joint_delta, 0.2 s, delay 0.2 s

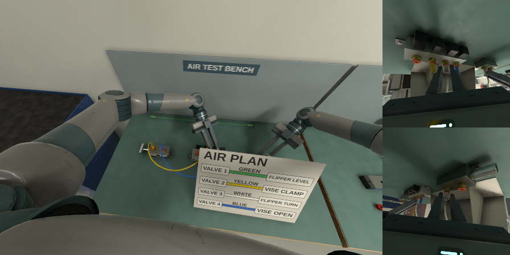R joints 69 47 -102 71 -45 83 -123, 497 -276 72, -55 58 -60, -73 -69 0, 22. L joints 65 19 -93 75 -58 73 -97, 486 -40 73, -59 -48 -64, 63 -77 0, 22. Torso joints 869. Base. Camera 130 11 726, 58 11 -80, 18 -98 0

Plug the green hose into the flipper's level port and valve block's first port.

R573533470579427448613500 L571521462573443468648500 B500500500
